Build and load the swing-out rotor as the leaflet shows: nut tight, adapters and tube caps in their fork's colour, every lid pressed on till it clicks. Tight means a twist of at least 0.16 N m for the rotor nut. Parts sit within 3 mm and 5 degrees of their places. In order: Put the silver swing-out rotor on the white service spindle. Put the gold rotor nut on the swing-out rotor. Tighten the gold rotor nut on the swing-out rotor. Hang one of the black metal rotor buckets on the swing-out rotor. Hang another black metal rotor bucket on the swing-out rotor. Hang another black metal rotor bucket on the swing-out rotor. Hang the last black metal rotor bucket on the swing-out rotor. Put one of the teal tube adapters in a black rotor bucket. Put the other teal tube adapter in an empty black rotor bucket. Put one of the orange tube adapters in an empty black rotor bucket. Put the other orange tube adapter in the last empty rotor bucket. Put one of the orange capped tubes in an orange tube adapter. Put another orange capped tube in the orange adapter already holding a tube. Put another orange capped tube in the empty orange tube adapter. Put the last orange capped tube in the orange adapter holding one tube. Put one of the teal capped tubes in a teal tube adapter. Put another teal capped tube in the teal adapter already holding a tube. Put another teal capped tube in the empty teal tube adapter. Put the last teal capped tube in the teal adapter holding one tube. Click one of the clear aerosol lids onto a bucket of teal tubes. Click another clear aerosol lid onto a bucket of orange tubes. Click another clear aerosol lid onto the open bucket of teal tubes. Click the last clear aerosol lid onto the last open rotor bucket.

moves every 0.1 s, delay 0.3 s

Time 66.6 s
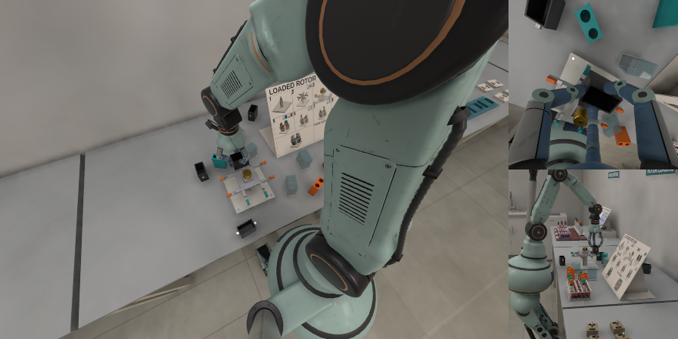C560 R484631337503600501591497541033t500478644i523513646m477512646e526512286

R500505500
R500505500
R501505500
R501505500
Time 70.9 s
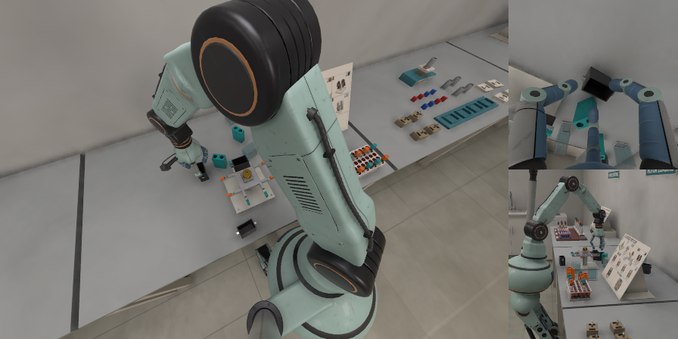C560 R446643334500600500460500592055t500465646i531518647m470518647e502526296

R501507502500501500500
R502514503
R502517502500501500500
R501516501
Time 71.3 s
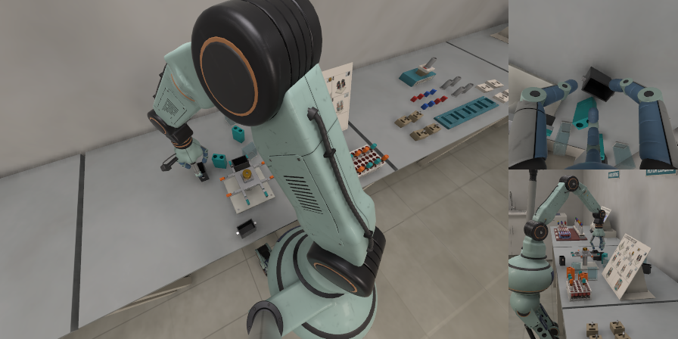C560 R446644335500600500460500592055t500465646i531518647m470518647e501526296

R500513500
R500508500
R500503500
hold
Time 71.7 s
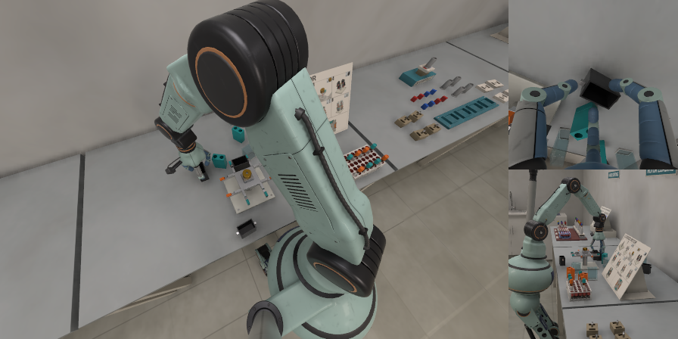C560 R447651335500600500461500592055t500465646i531518647m470518647e500529298

hold
Rt500511500i490494500m510494500
hold
Rt500511500i489494500m511493500
Rt500500499i497499499m503498499
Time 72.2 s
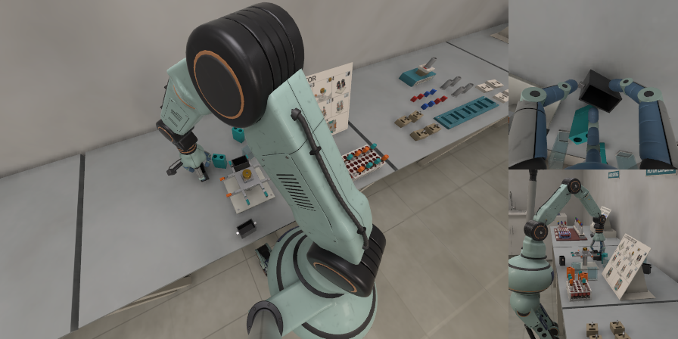C560 R447652335500600500461500592050t500467646i529517647m471517647e499530298

Rt500504497i491496495m510495495
Rt500510495i483491491m517491491
Rt500514494i480490490m520490489
Rt500512495
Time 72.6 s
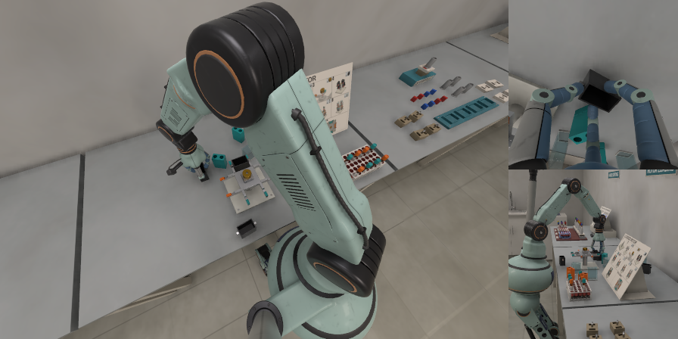C560 R447652335500600500461500592037t500475646i524513647m476513647e499530298

R500493500m519492491
R501481499i480491491
R506467495t500510496m519493491
R514455490501499500500
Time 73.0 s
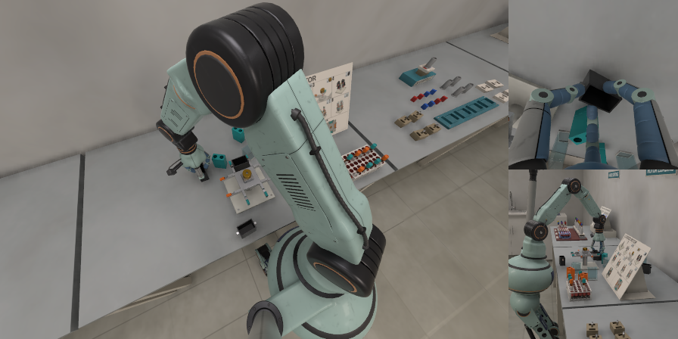C560 R447651335500600500461500592033t500477644i524512646m478511646e499529298

R522451484
R530450479500499500500
R537456474500499500500
R544464469
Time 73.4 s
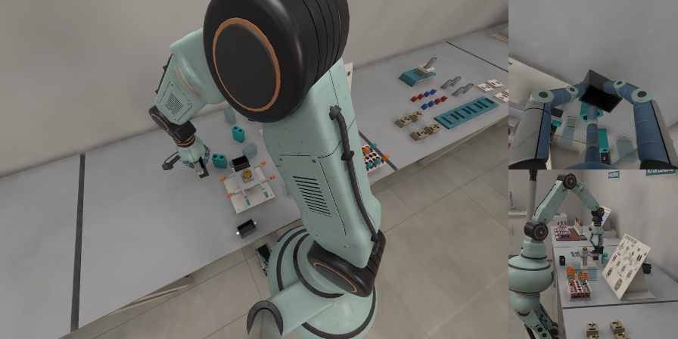C560 R452633331500600501460499592033t500478644i524511646m478511646e510519290

R544480469
R541500473500499499500i479492490m520493491
R531513480
R520516486
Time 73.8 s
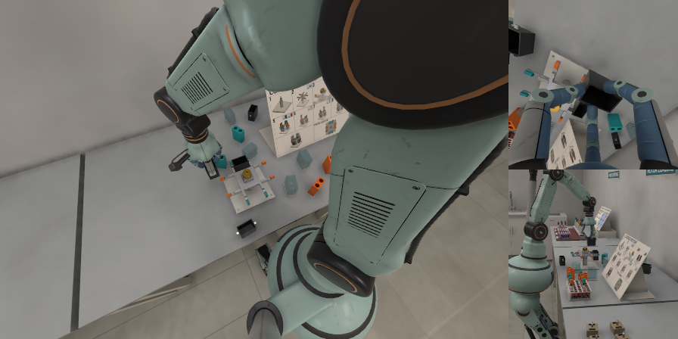C560 R470618318499600502459498591033t500478644i524511646m478511646e530508276

R510512492
hold
hold
hold
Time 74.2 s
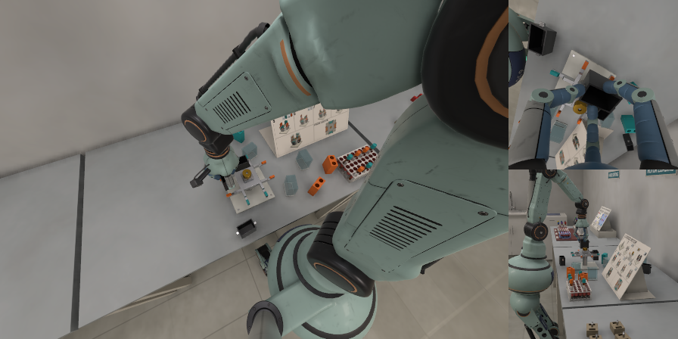C560 R480624312499600502458498591033t500478644i524511646m478511646e536506272

Ri478493490m520494491
hold
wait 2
R500500500500501500500
R500502500500502500500
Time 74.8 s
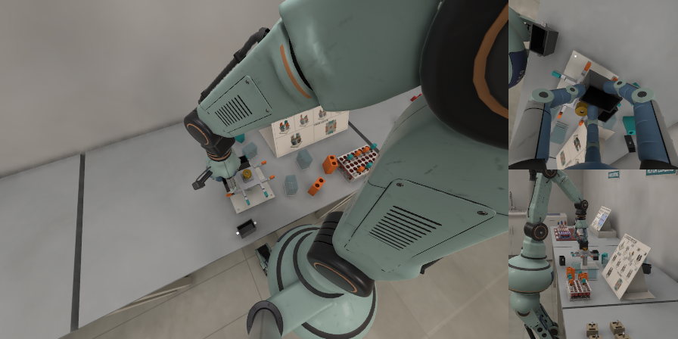C560 R480624312500600502458498591033t500478644i524512646m478512646e535506272

R500503501500502500500
R500504501t500509497m521495491
R500505500
R500506499
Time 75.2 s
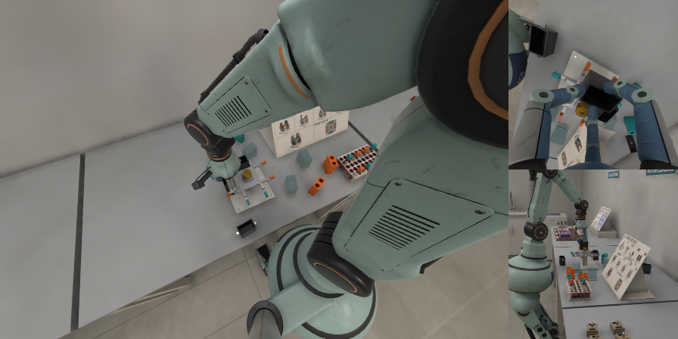C560 R480625312500600502460498592033t500478644i524512646m478512646e535506272

R500506500
R500505500
R501505500
R501505500500500501500
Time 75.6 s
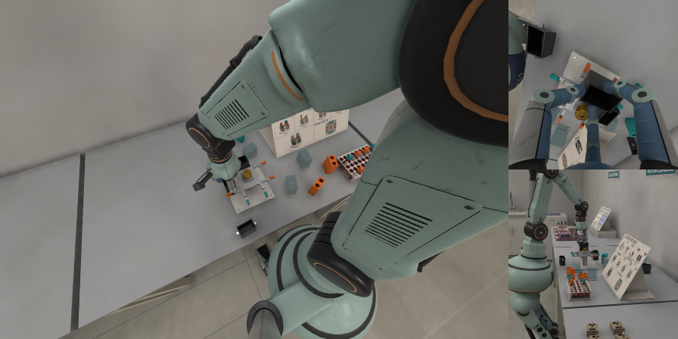C560 R480628312500600502461498592033t500478645i524512646m478512646e533507274

R500505500
R500505500
R500505500t500508497i477493490
R500505500
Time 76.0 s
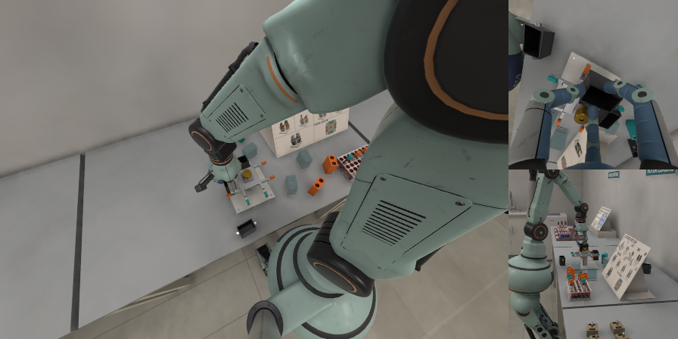C560 R480630312499600502461498592033t500478645i524512646m478512646e532507275

R500505500
R500506500
R500506500
R500505500
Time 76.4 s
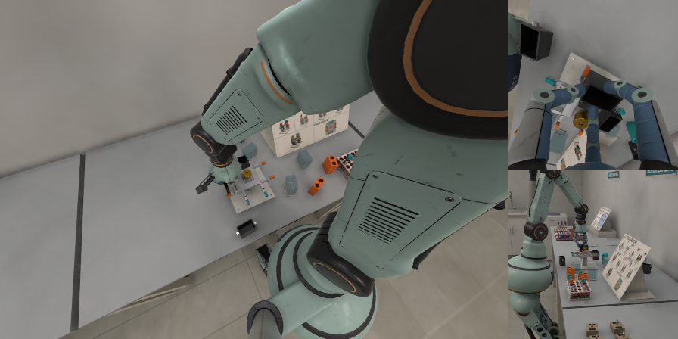C560 R480633312499600501461498592033t500478645i524512646m478512646e531508276

R500505500
R501505500
R500505500
R500505500
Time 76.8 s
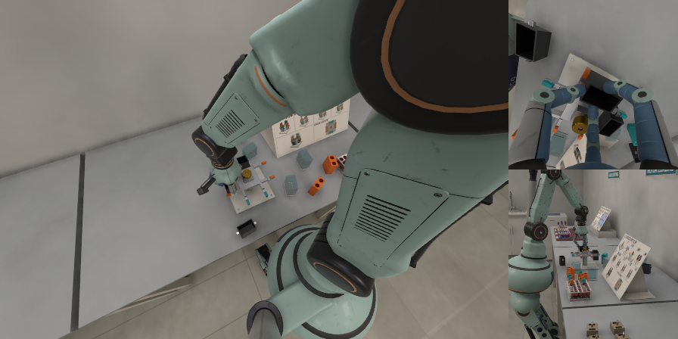C560 R480635312499600501461498592033t500478645i524512646m478512646e529508277

R500505500
R500505500
R500505500t500507497i477494490m522494490
R500505500501500501500
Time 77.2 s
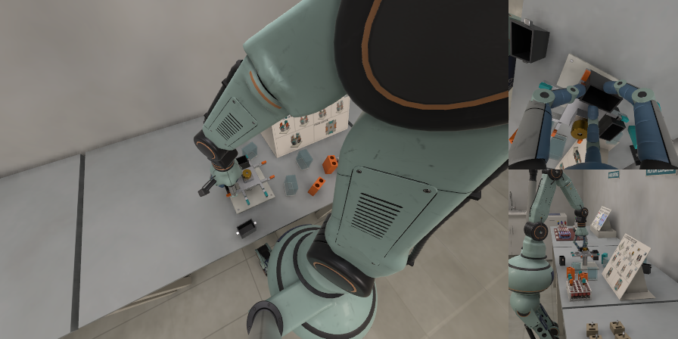C560 R480637312499600501461498592033t500478645i524512646m478512646e528509278

R501503500
R500500500500500500500m521495491
Rm522495490
R500500500i477494490
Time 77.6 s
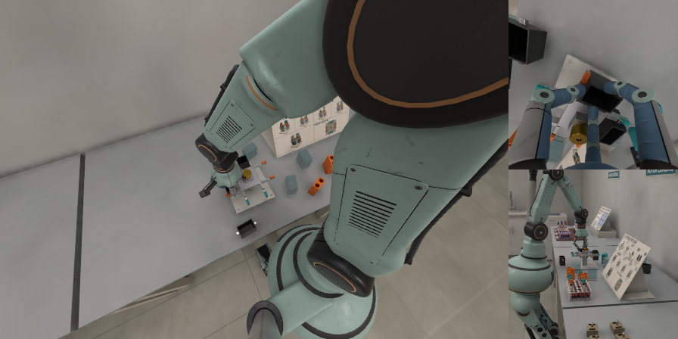C560 R480639312498600502461497592033t500479644i524513646m478513646e527509279

hold
Rt500506497
hold
Rt500505498i481492491m518493492
Rt500502499i490498497m509498497
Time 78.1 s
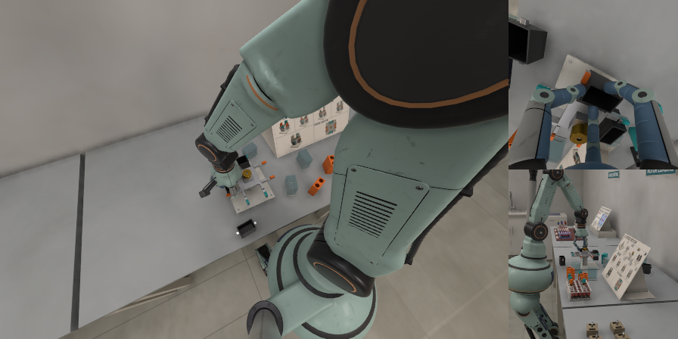C560 R480639312498600502461498592033t500478644i524513646m478512646e527509279

R501499500t500499500i500501500m500501500
R501498500t500498500i502502500m498502500
R500497500t500496500i503502500m497502500
R500496500t500490501i506504500m493504500
R500495500t500490501i506504500
R500488500t500492501i503503500
R500478501t500496501i500501500
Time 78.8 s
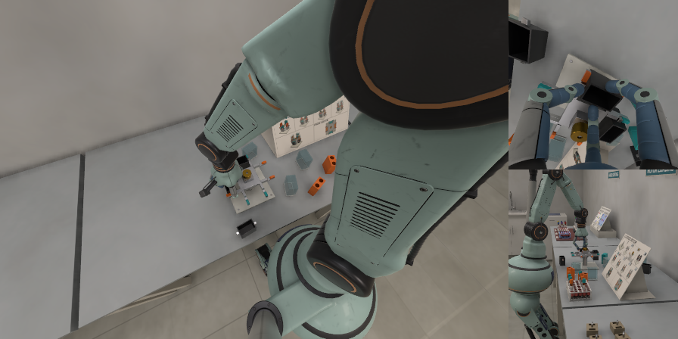C560 R480638312498600502461498592044t500473645i528515646m474515646e528509278

R501472513500502500500t500498501
R503472530500505500500
R505479545499506499500
R506489556500507499500
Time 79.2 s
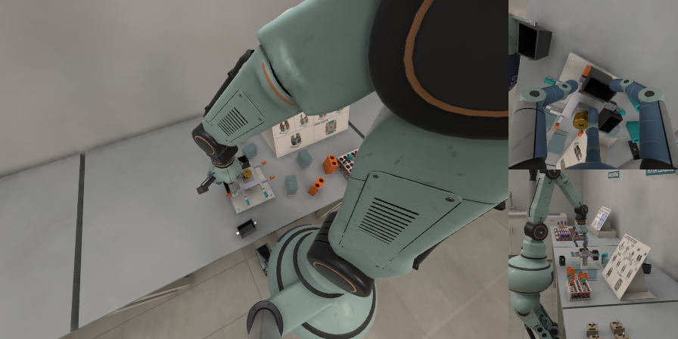C560 R480629314498600502462497592055t500465646i531518646m469518646e532507275

R506498561500509499500
R507502561500509499500
R508503561501509499500
R508504563501510499500
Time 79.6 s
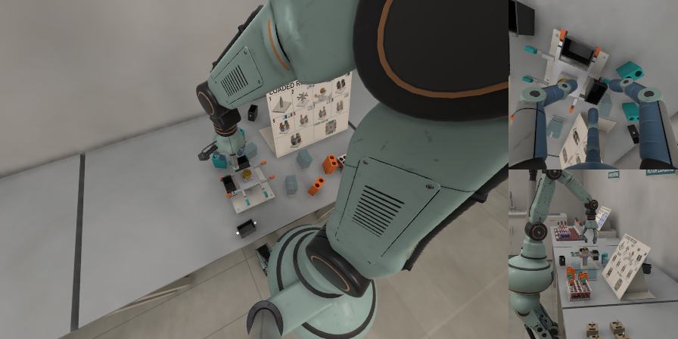C560 R483623333499600501471498596055t500465646i531518646m469518646e531508279

R508505562501511499500
R509506561500512499500
R510507561500512499500
R511509561501512499500
